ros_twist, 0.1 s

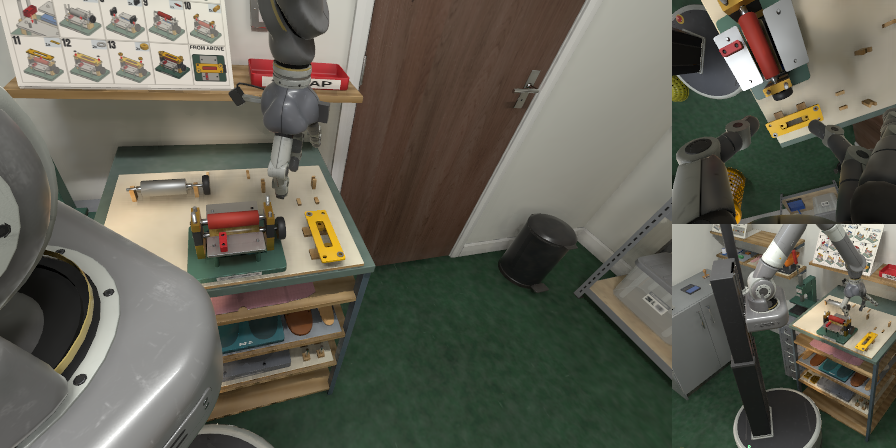R 528 94 1011, 0 0 -100, 95 31 0, 67, tips 0 -46 176, 30 124 157, 0 44 178, -30 124 157. Base. Camera 65 -191 1374, 70 26 -66, 45 -88 13

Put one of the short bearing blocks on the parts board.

twist: {linear: {x: -0.066, y: 0.076, z: -0.066}, angular: {x: -0.01, y: -0.03, z: 1.25}}
gripper: {position: 0.068}
thumb: {thumb_x: 0.000, thumb_y: 0.000, thumb_z: 0.000}
index: {index_x: 0.000, index_y: 0.000, index_z: 0.000}
middle: {middle_x: 0.000, middle_y: 0.000, middle_z: 0.000}
ring: {ring_x: 0.000, ring_y: 0.000, ring_z: 0.000}
cmd_vel: {linear: {x: 0.000, y: 0.000}, angular: {z: 0.00}}
